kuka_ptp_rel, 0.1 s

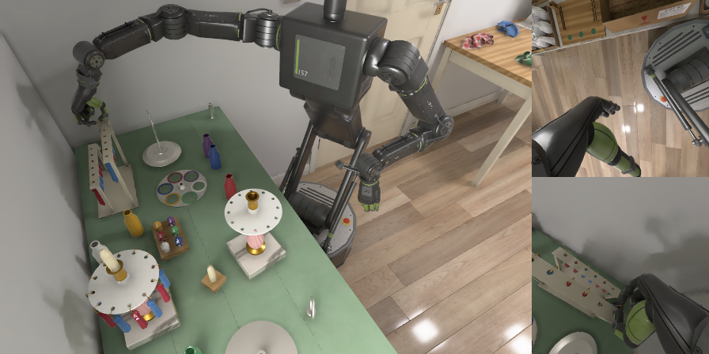R joints 102 59 -109 54 88 -68 31, 555 -554 993, -21 13 -97, 80 -55 -25, 4, tips 18 33 106, 19 58 108, 6 45 63, -10 42 56, -22 41 51. L joints -32 31 -14 126 15 -102 33, 84 268 698, -78 7 -62, -62 -20 76, 96, tips 15 12 123, 21 -106 124, 4 -106 125, -13 -107 122, -28 -104 102. Torso joints 430. Base. Camera 963 381 1630, -57 -38 -73, -55 84 -1

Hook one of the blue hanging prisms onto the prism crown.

R: PTP_REL {A1 -0.50, A2 -1.37, A3 0.43, A4 -2.92, A5 0.74, A6 -0.08, A7 -1.66}
R: GRIP(0.0)
